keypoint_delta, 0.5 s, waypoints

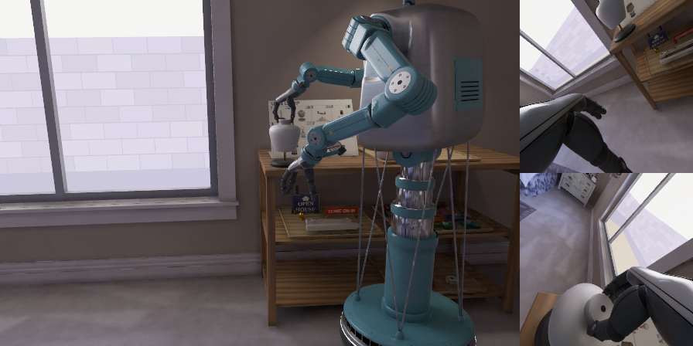R 102 159 1739, 0 100 0, -88 0 47, 45, tips 16 13 125, 21 73 125, 4 73 126. L 122 350 1237, 0 100 0, 64 0 -77, 96, tips 15 12 123, 21 -106 124, 4 -106 125. Base. Camera 1097, 0 22 98, 100 2 0

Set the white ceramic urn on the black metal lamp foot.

R501545500487499508512499495t501542487i499474492m501485495 L500499500 B500500500
